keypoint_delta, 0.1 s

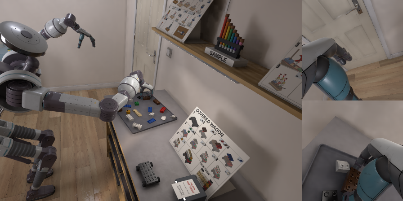R 53 840 1385, 0 100 0, 95 0 32, 38, tips 21 18 153, 22 98 155, 9 54 92. L -548 537 1705, 0 100 0, -78 0 -62, 119, tips 21 14 152, 30 -130 154, 6 -130 154. Camera 866, 6 53 84, 99 -11 0

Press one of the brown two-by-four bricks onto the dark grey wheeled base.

R500501500506500502494500498t500505499i500494499m500500498 L500500500
